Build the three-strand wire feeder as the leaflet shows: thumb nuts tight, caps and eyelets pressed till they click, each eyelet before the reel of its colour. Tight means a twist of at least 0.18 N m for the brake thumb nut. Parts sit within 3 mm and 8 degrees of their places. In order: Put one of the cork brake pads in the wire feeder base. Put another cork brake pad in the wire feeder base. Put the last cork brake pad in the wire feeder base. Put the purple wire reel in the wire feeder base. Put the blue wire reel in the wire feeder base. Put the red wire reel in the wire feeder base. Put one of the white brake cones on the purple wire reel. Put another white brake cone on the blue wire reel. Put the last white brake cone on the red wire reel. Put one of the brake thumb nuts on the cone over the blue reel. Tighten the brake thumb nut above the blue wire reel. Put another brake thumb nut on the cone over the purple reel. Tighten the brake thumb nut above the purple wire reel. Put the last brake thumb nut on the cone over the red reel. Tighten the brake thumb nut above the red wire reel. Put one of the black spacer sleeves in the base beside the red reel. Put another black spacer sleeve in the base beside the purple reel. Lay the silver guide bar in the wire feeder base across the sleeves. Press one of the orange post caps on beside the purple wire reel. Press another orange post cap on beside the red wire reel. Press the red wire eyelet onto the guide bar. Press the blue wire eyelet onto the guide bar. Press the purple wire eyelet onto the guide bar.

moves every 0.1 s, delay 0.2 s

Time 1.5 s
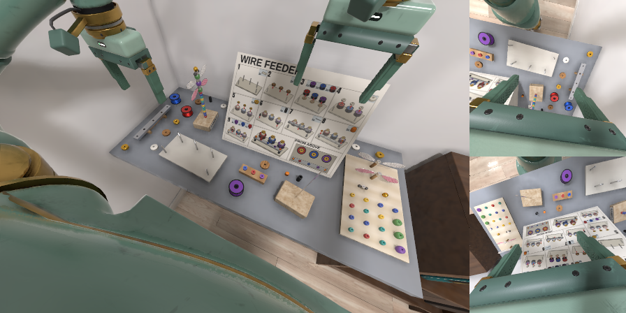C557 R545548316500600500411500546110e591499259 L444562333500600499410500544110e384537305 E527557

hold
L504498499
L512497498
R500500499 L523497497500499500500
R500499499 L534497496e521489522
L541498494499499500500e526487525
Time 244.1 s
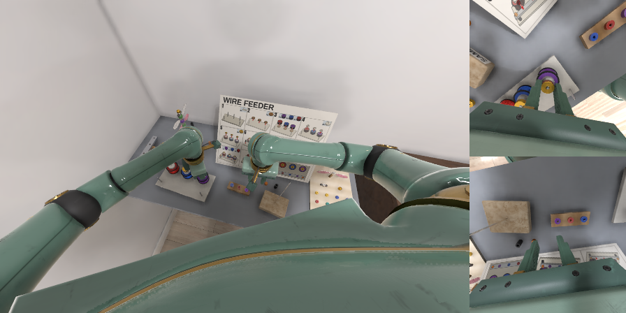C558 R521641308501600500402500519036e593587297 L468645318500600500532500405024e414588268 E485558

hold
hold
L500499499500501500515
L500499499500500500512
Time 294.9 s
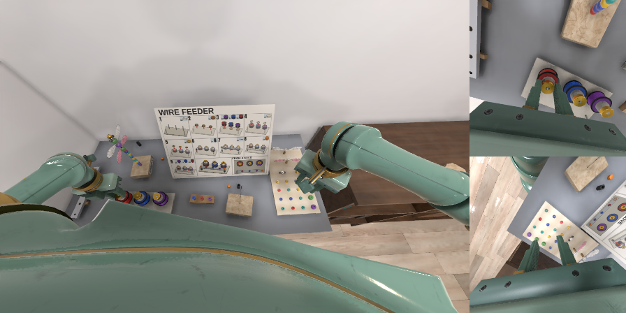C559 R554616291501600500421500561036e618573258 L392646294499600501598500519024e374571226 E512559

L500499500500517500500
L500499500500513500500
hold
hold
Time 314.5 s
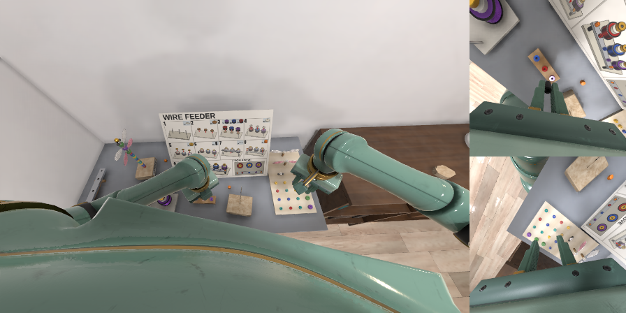C559 R554625293501600500421501561036e616579256 L472650294499600500578501562013e408606264 E512559

Re496491491 L500499500e500483495
R500499500e496492493 Le500485496
Re497494494 Le500488497
L500499499
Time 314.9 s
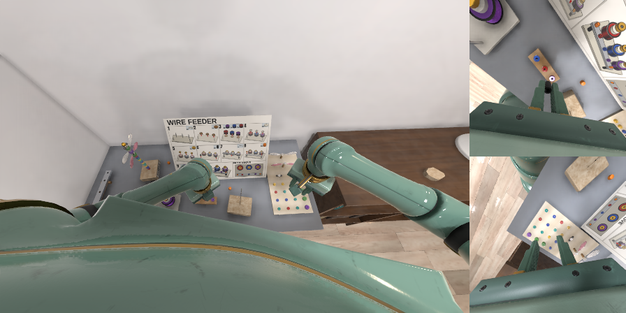C559 R555633294501600500421501561036e614583253 L473658296499600500579500562013e409606263 E512559

R500499499e499497498 Le500496499
hold
hold
R500499500 L500499500
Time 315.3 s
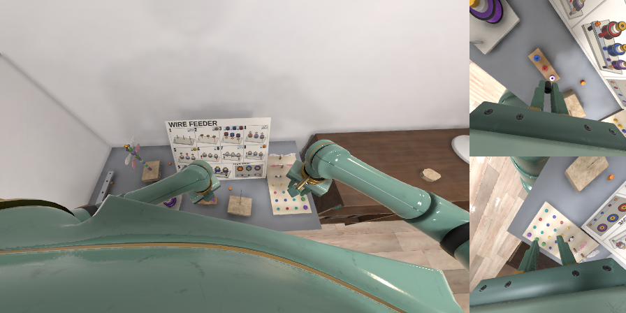C559 R555636295501600500421500561036e613585252 L473661296499600500578500562013e409606263 E512559

hold
hold
L494496497
L486493494
L474494488
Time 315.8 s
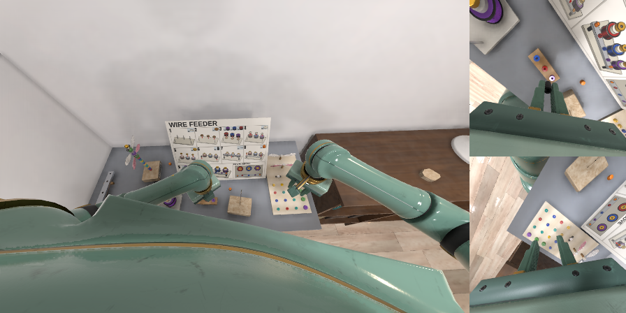C559 R555636295501600500421500561036e613584252 L473661296499600500579500562013e409606263 E512559

L464498483
L458501481
L455502479
L454501479e460465483
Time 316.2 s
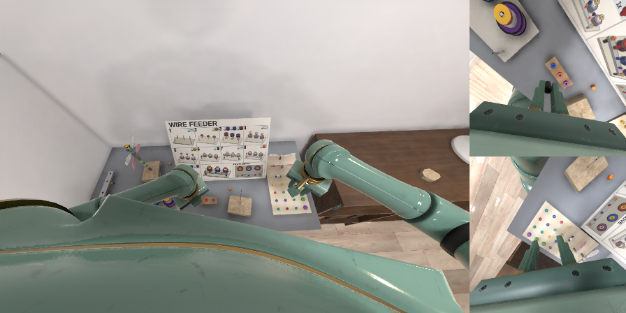C559 R555636295500600500421500561036e613584252 L460659290500600501578500562013e398600259 E512559

L456500481500499500500
L463501484
L470503488
L481506493
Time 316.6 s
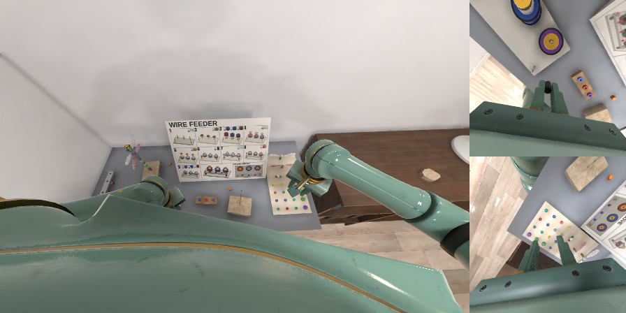C559 R555636295500600500421500561036e614584252 L441660282500600501578500563013e381585252 E512559

L490507497
L496505498
hold
hold
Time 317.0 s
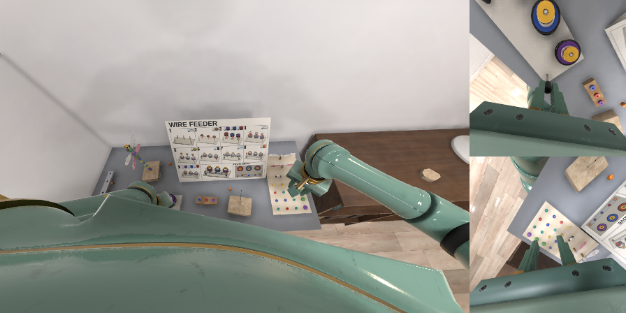C559 R555636295501600500421500561036e613584252 L434663279500600500578500563013e375577251 E512559

hold
L500501500
L500502500
L500503500
L500503500
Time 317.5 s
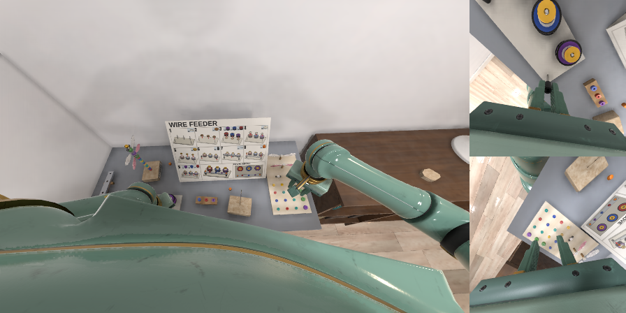C559 R555636295501600500421500561036e613584252 L434663279500600500578500563013e375577251 E512559

L500503500
L501502500
L500502500
L500502500
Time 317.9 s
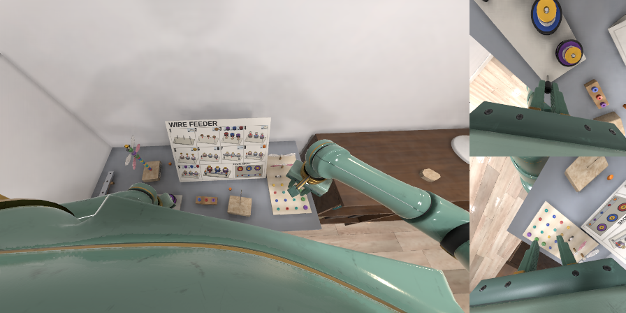C559 R555636295501600500421500561036e613584252 L434665279500600500578500563013e376578251 E512559

L500502499
hold
hold
hold
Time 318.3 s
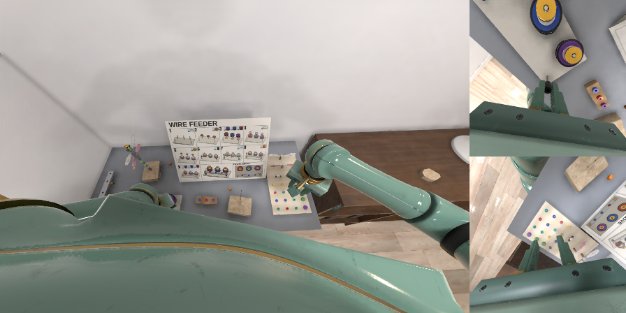C559 R555636295501600500421500561036e613584252 L434665279500600500578500563013e376578251 E512559

L500504500
L500509500
L500515499
L500518499
L500515499
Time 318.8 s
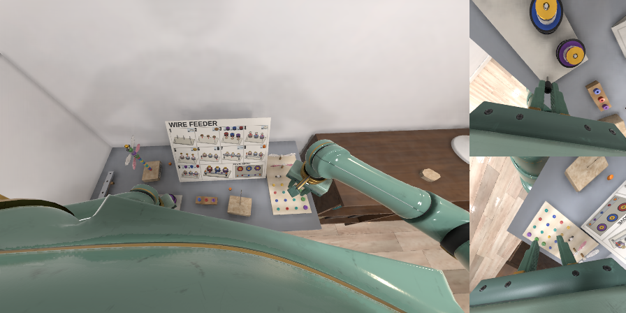C559 R555636295501600500421500561036e613584252 L434667279500600500578500563013e377580250 E512559

L500511500
L500507500
L500504500500500500514
L500501500500500500511
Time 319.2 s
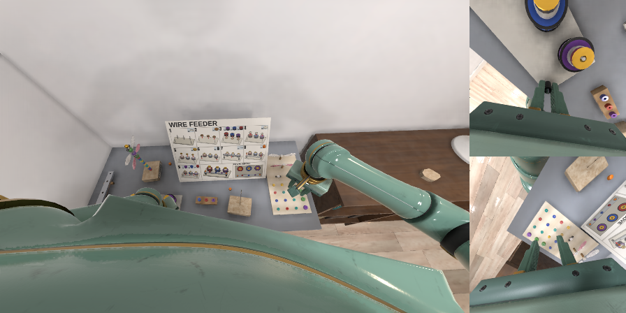C559 R555636295501600500421500561036e613584252 L434674279500600500578500563013e379583249 E512559

hold
hold
hold
hold
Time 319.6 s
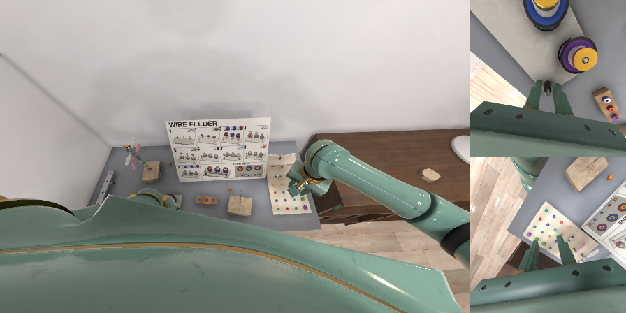C559 R555636295501600500421500561036e613584252 L434675279500600500578500563024e380584249 E512559

L500490500
L500481500500499500500
L500479500500494500500
L500481500500488500516
L499482500500484500500
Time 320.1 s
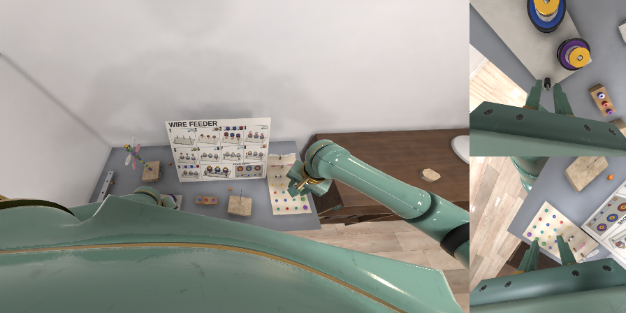C559 R555636295501600500421500561036e613584252 L434670279500600500577500564024e378581250 E512559

L499483500500482500500
L499484500500482500500e497495496
L499484501500482500500e497495496
L499484501500482500500
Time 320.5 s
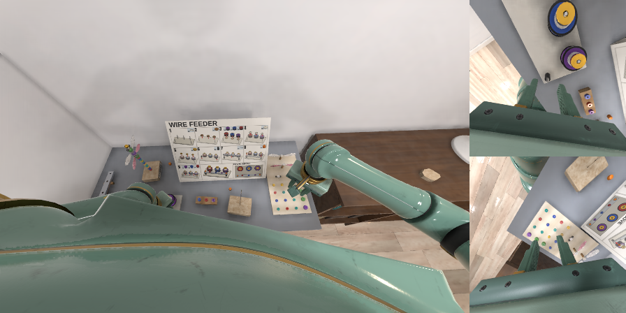C559 R555636295501600500421500561036e613584252 L433662279500600501559500581040e375578249 E512559

L498485501500482500500
L497486502500481500500
L497487501499481500500
L496488502499482500500
